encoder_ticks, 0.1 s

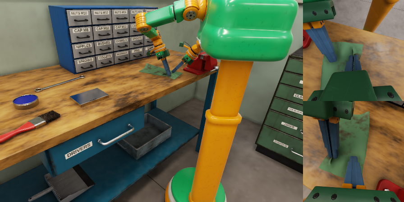R joints 47 -5 -92 80 -148 49 24, 300 193 897, 22 58 -79, 94 -34 1, 0. L joints 34 71 -63 98 -82 70 83, 249 228 897, -23 -40 -89, -91 42 4, 2. Torso joints 898. Camera -830 361 1293, 88 -3 -48, -1 -100 4
2580,1987,1000,2958,366,2610,2321,0,2440,2859,1329,3168,1118,2847,2987,2,898

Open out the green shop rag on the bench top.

2580,1985,999,2952,367,2609,2319,0,2437,2863,1330,3169,1121,2841,2981,2,898
